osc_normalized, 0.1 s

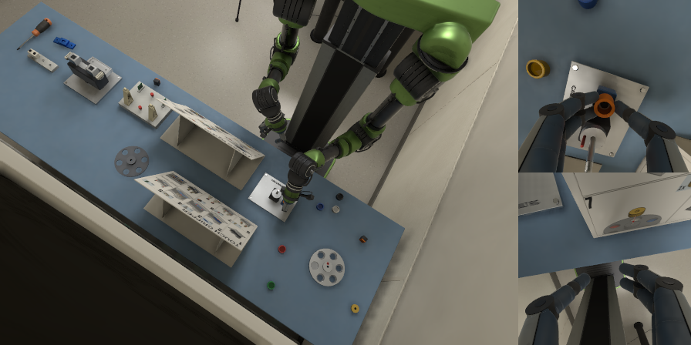R 286 -102 91, 0 0 -100, -9 -100 0, 41, tips 0 -29 146, 12 29 146, -12 29 146. L 475 95 54, -2 3 -100, 97 24 -1, 18, tips 0 20 145, 12 -16 146, -12 -15 146. Base. Camera 904 68 1328, -34 -10 -93, -54 84 11

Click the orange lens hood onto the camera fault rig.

[-0.003, 0.000, 0.001, 0.000, 0.000, 0.000, 0.35, 0.000, 0.000, 0.000, 0.000, 0.000, 0.000, 0.000, 0.000, 0.000, -0.004, 0.000, -0.024, 0.000, 0.000, 0.000, 0.95, 0.000, 0.000, 0.000, 0.000, 0.000, 0.000, 0.000, 0.000, 0.000, 0.000, 0.000, 0.000]
